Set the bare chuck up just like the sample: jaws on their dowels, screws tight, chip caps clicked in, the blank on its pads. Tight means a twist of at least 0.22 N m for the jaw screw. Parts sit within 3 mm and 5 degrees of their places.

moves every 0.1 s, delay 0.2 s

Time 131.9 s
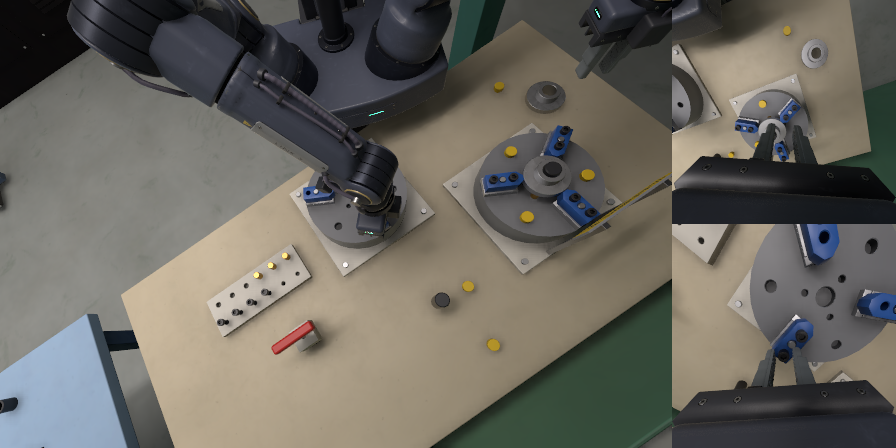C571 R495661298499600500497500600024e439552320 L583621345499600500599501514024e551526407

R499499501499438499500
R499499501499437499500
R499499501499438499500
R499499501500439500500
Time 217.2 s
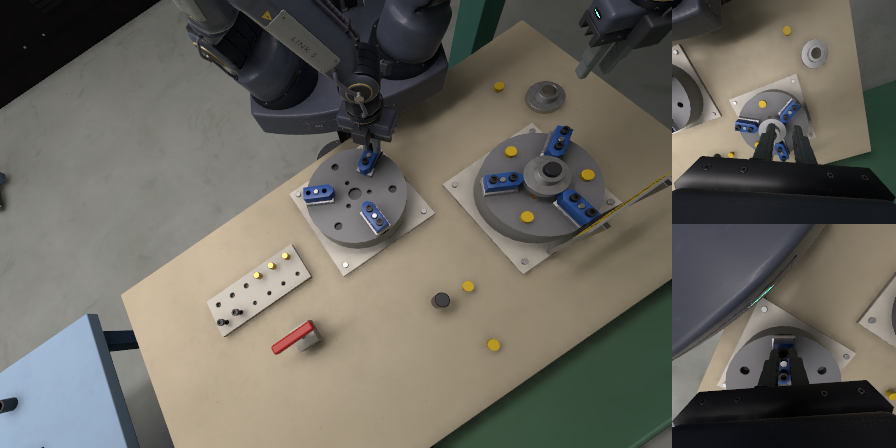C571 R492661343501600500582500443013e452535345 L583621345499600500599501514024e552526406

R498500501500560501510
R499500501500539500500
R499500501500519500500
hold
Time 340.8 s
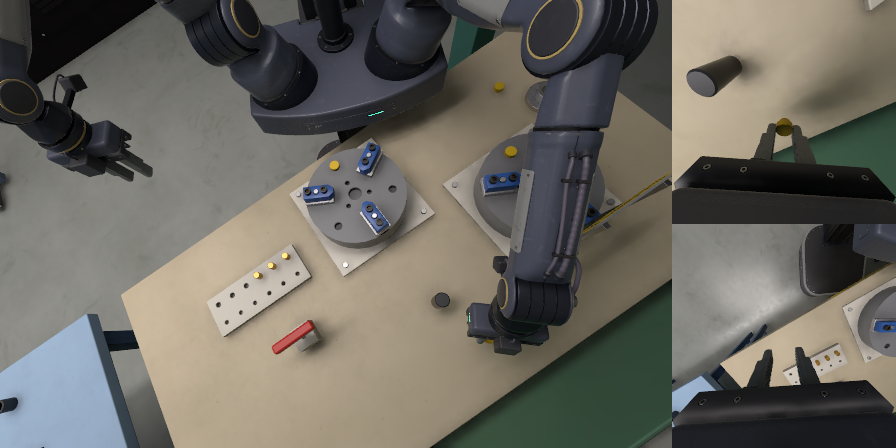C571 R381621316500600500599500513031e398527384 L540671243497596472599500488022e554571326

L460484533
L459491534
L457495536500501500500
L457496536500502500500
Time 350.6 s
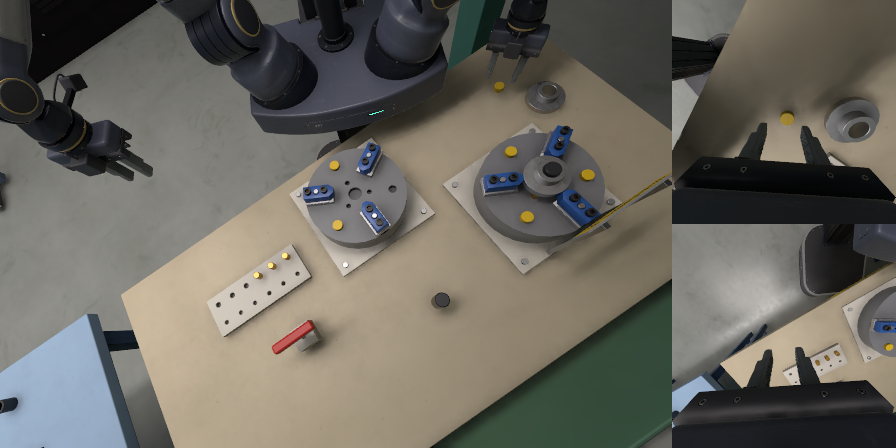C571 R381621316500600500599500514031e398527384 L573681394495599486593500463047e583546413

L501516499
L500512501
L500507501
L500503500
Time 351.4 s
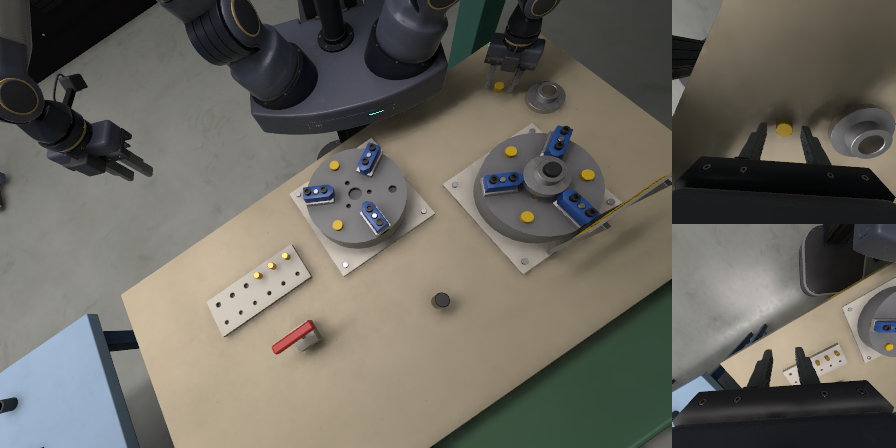C571 R381621316500600500599500514031e398527383 L573688394495599487593500463047e591554411

L500500501500500500460
L500500501500500500460
hold
L500499500500500500460
L500499500500500500469
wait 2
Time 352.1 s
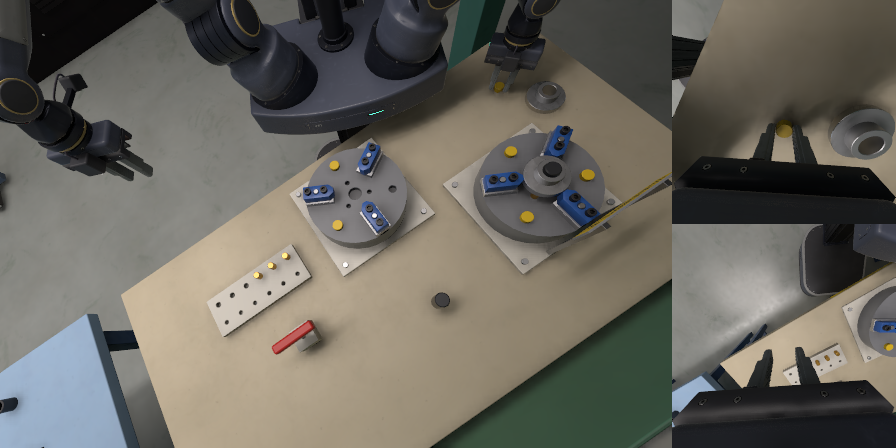C571 R381621316500600500599500514031e398527384 L574688394495599487593500463023e591554411

L499493500
L499482500
L499470493
L499464479
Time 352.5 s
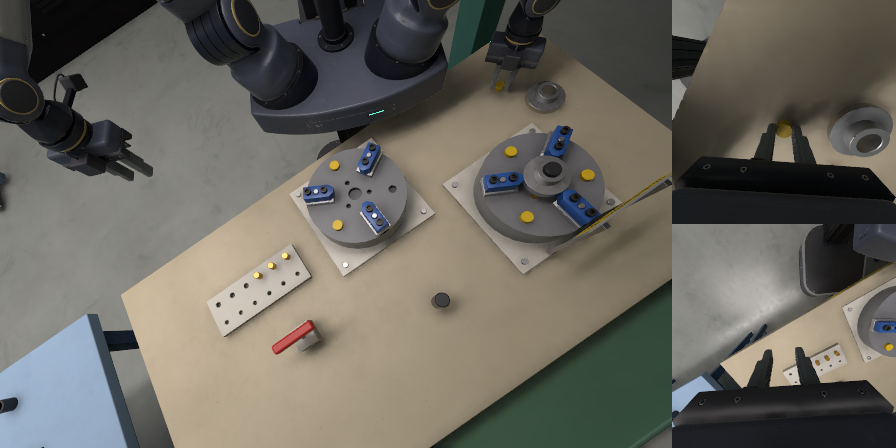C571 R382621316500600500599500514031e398527384 L574685394495599487593500463022e588550411

L498465466499501500500
L496471460
L496475458500501500500
L494474455500501500500e470482485
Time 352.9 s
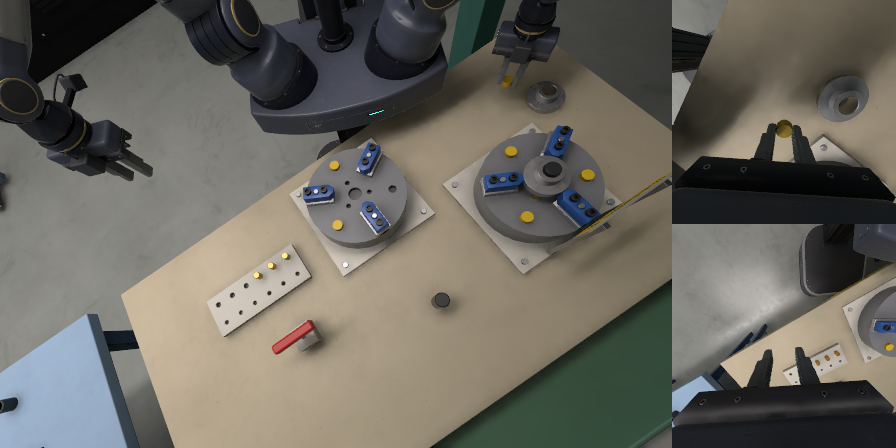C571 R381621316500600500599500513031e398527384 L573671382495599487593500462022e573536401

L490470450500502500500
L487469451
L483472452
L478478452499501501500
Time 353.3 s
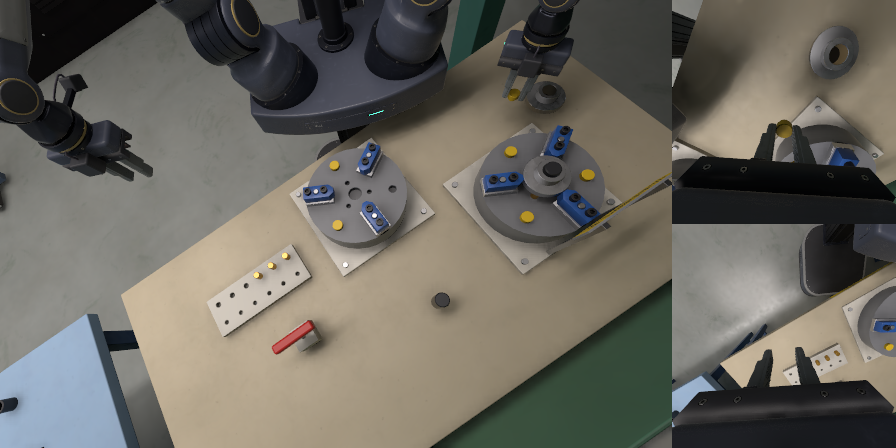C571 R381621316500600500599500514031e398527384 L569660363495599488592500460022e560529397

L473485453
L467493454499501500500
L462499456499501500500
L457502461
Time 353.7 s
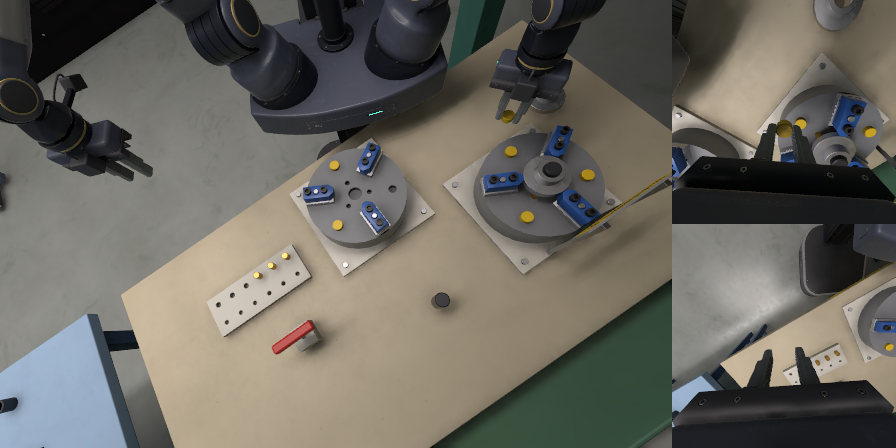C571 R381621316500600500599500514031e398527384 L558653343495599488591500459022e560529393

L454503467
L451506473499501501500
L448507477
L446508482500501501500
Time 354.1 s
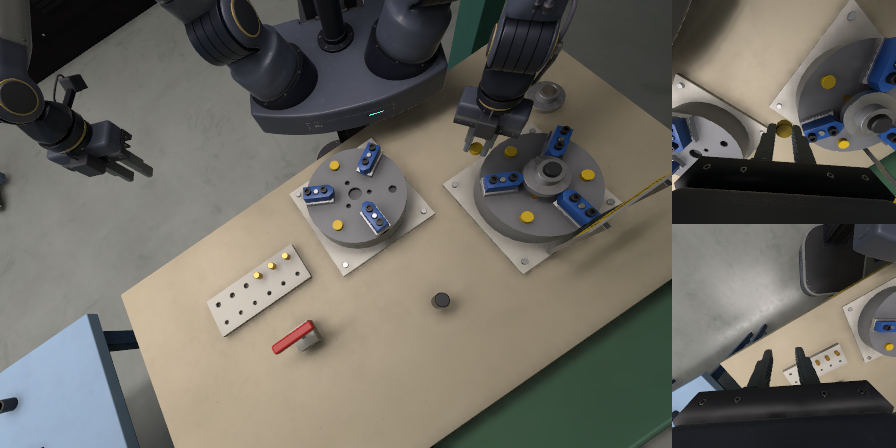C571 R381621316500600500599500514031e398527384 L539654328495599487591499458022e561532377

L444507485500501500500
L444507490
L447508493
L455515497500501501500
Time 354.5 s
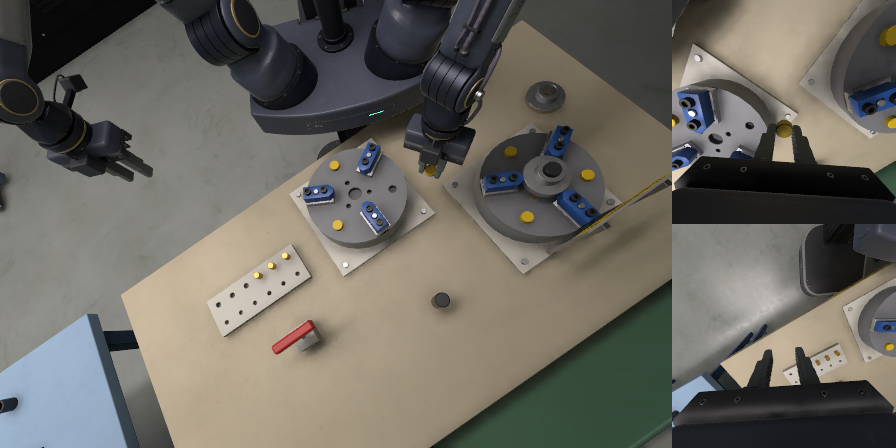C571 R381621316500600500599500513031e398527384 L516658322495599488590499456022e550535360

L468521498
L483522500
L494518501
L500509501
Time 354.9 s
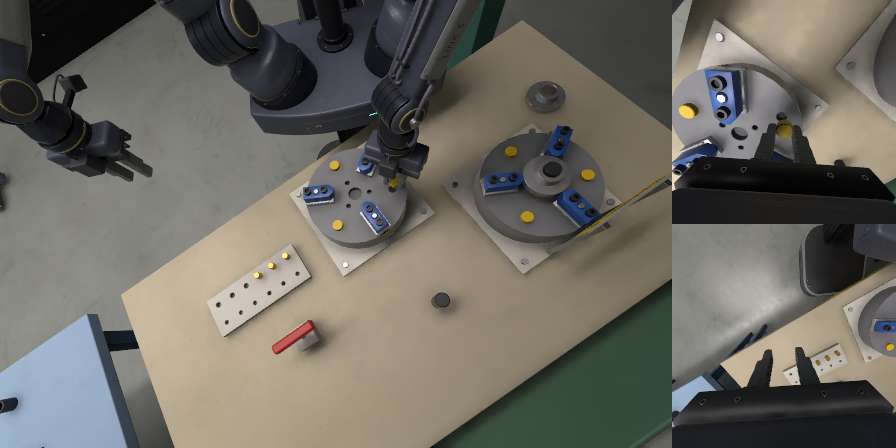C571 R381621316500600500599500514031e398527384 L502665320494599488590500456022e536538348

hold
L501499501
hold
L501500501
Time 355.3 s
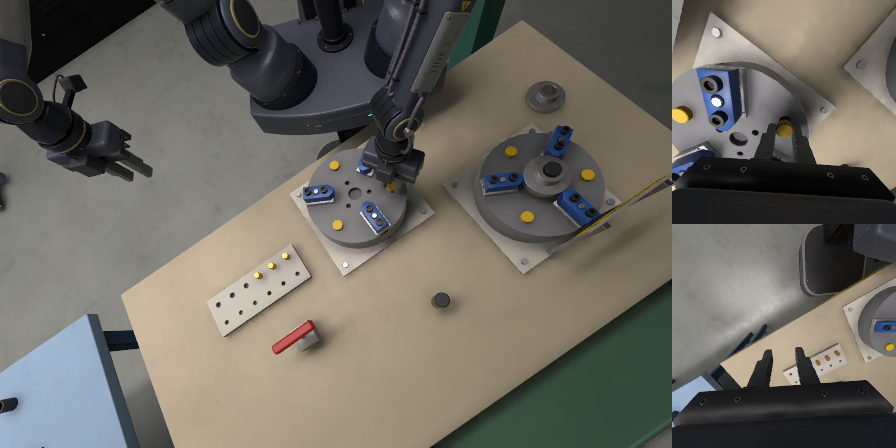C571 R381621316500600500599500514031e398527384 L502668320494599488590500456022e534539347

hold
L502501501
L502503501
L501504501
L500505501
L500505501
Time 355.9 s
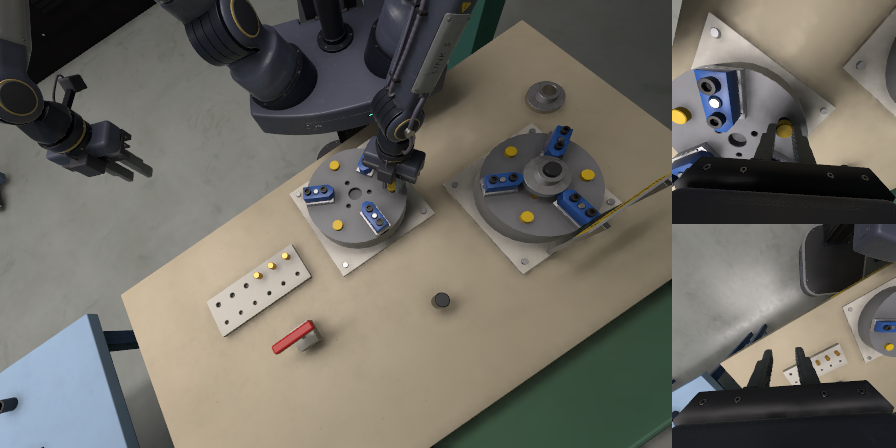C571 R381621316500600500599500513031e398527384 L502669320494599488590500456022e533540346

L500504501
L501504501
L501504501
L501505501
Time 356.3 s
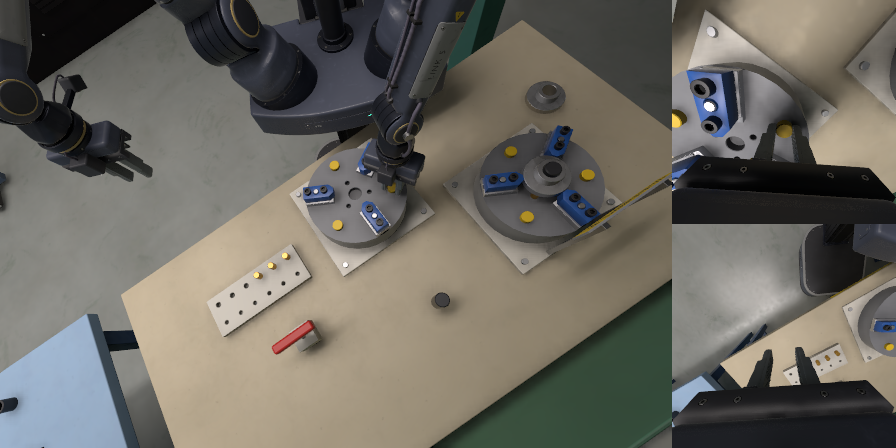C571 R381621316500600500599500514031e398527384 L502671320494599488590500456022e531541344

L501507501
L500508501
L500508501500500500500
hold
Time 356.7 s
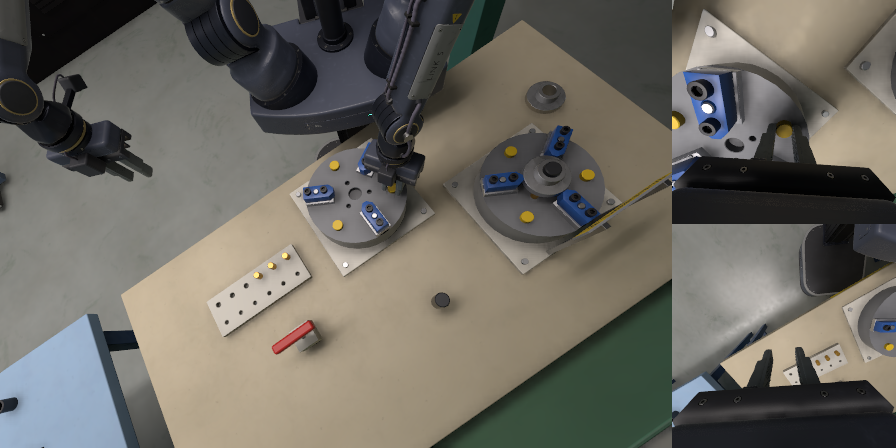C571 R381621316500600500599500514031e398527383 L502671320494599487590500455022e530541344

L500500501
hold
hold
hold
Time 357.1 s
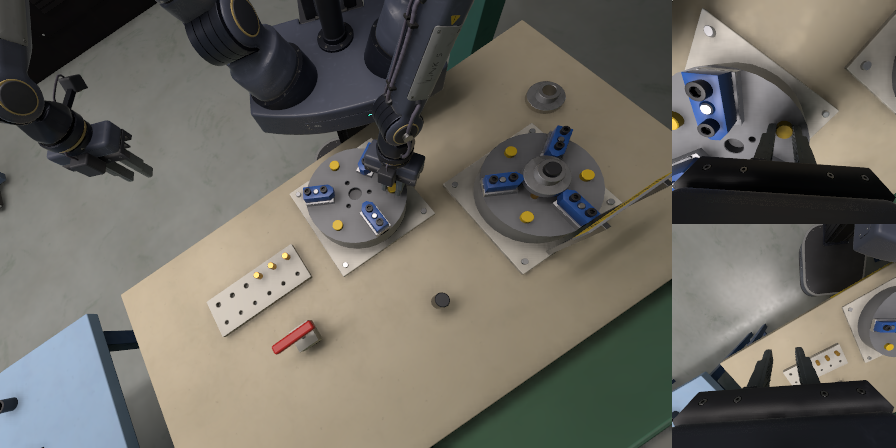C571 R381621316500600500599500513031e398527384 L502672320494599488590500456022e530541344

hold
hold
L500500501500500500510
hold
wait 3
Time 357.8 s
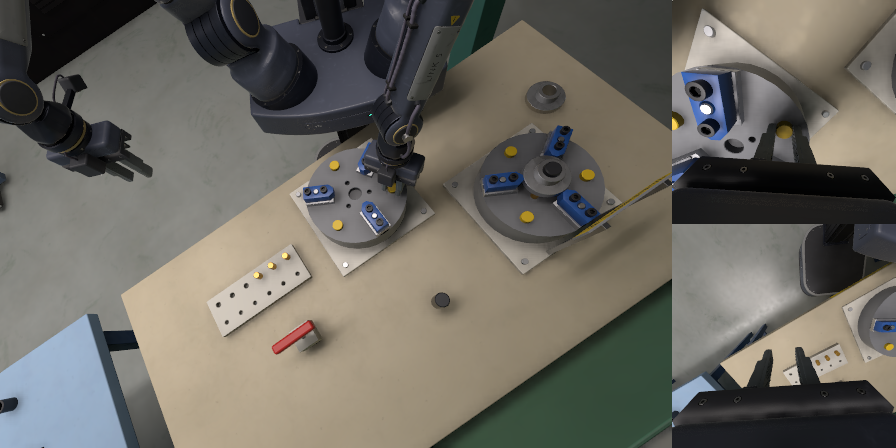C571 R381621316500600500599500514031e398527384 L502672320494599488590500455022e529541344

hold
L501497501
L501487501
L498477500
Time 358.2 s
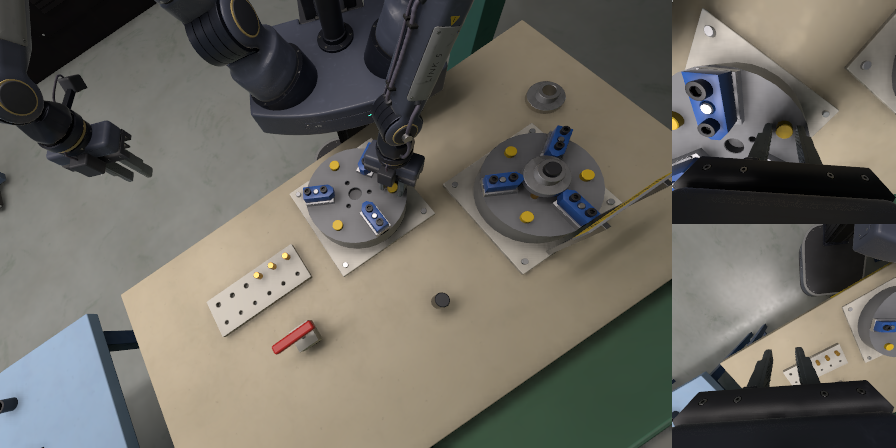C571 R381621316500600500599500514031e398527384 L502672320494599488590500455032e530541344

L487470494501500500500
L475469487502500499500
L464475481502500499500
L456483478502500499500
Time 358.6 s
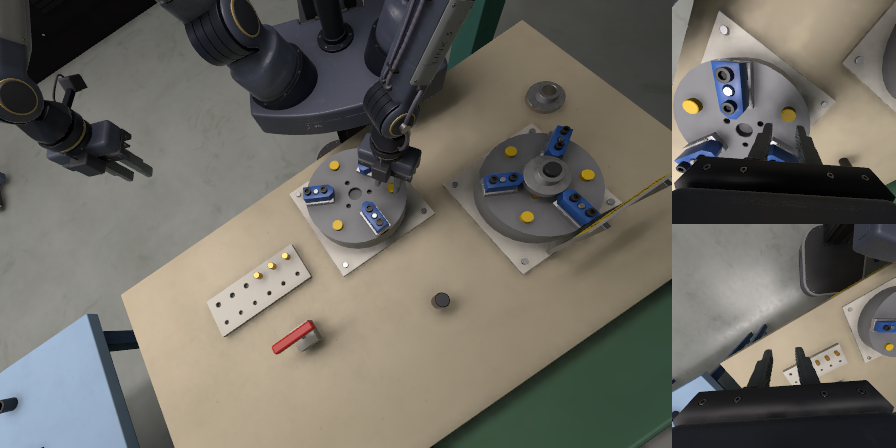C571 R381621316500600500599500513031e398527384 L497660318495599489590500456032e537538349

L453494477502500499500
L452502476502500499500
L453510476502500499500
L455515477502500499500
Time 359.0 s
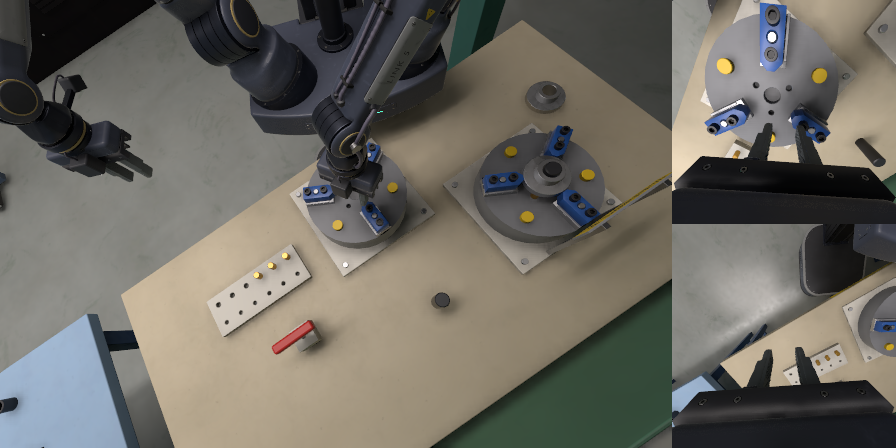C571 R381621316500600500599500513031e398527384 L477657308497600492590500456032e526543342

L454518477502500500500
L455519477502500500500
L456518477502500499500
L455519477
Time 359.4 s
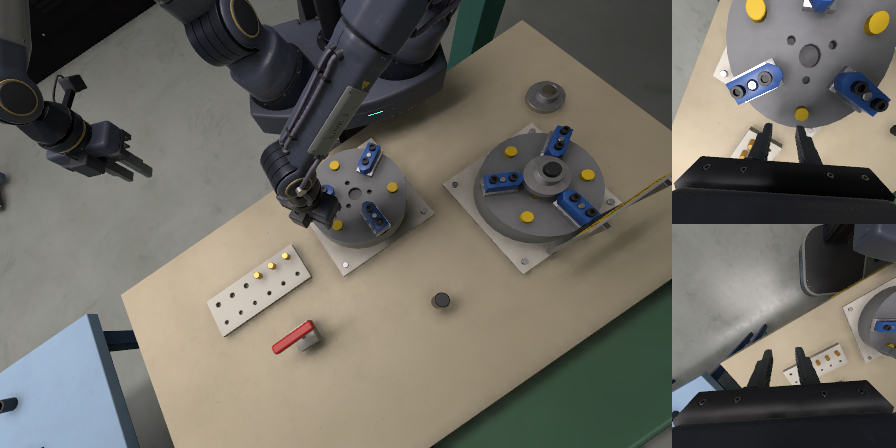C571 R381621316500600500599500514031e398527384 L458664298498600496590500456032e511556332

L455519477501500499500e464544485
L459521479502500500500
L472528485
L486533492500500500500
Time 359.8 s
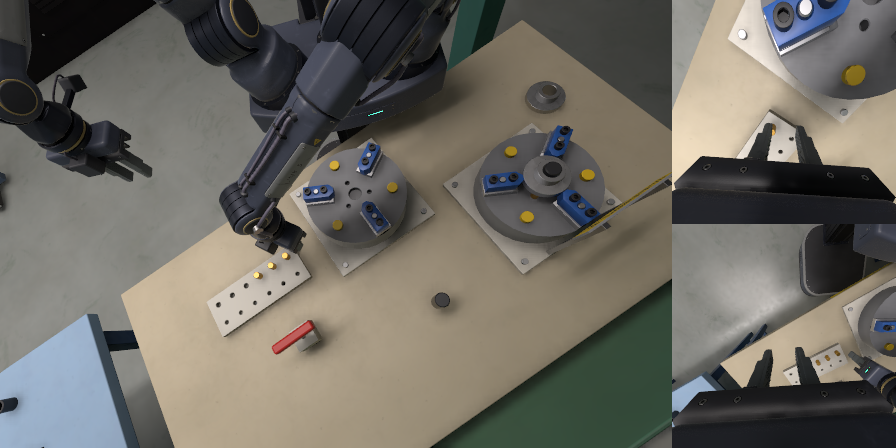C571 R381621316500600500599500514031e398527384 L441671289500600499590500456032e499568327

L496528497
L499518499
L501509500
hold
